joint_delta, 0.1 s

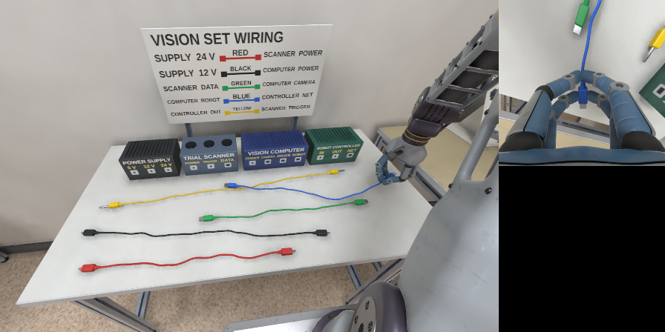R joints 38 32 109 1 39 -63, 692 -321 911, 0 1 -100, 91 41 0, 0, tips 18 -5 147, 18 6 146, -18 14 146, -18 -11 146. Torso joints 416. Base. Head -7 43. Camera 292 180 1392, 72 -9 -68, -12 -99 0

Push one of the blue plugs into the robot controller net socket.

R483503488504513359500t500533477i500457465m500456469r500542469 B500500500 E500500
